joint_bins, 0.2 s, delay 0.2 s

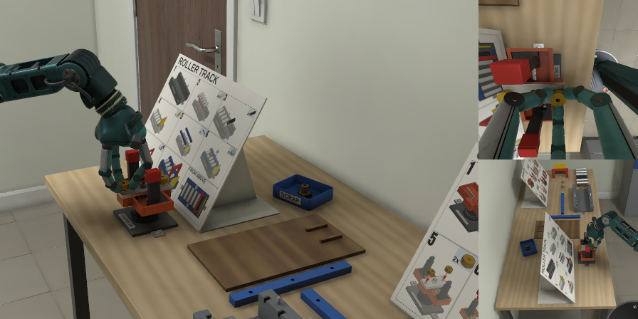R joints 71 4 100 11 -66 163, 223 -363 95, 0 1 -100, -57 82 1, 19, tips 0 -18 152, 15 9 152, -16 9 152. Torso joints 840. Base. Camera -615 -1254 646, 75 54 -38, 59 -81 1

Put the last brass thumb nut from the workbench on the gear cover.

128 128 128 128 128 128 8 128 126 129 130 129 129 125 130 130 128 128 128 128
